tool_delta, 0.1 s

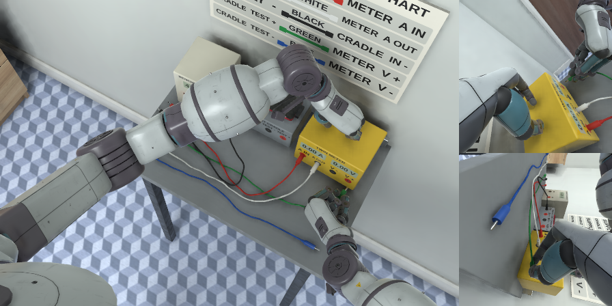R 276 1238 445, 55 50 68, -76 -5 65, 0, tips 21 45 153, 24 70 155, 9 56 79. L 268 1145 588, 14 96 23, -87 1 49, 20, tips 21 -31 152, 22 -88 154, 9 -54 91. Base. Camera 1290, 0 91 42, 100 0 0

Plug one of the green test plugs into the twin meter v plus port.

R500501506491501496500t502513496i502487496m500500500 L502502512499501500504t501503501i500500501m500500500 B500500500
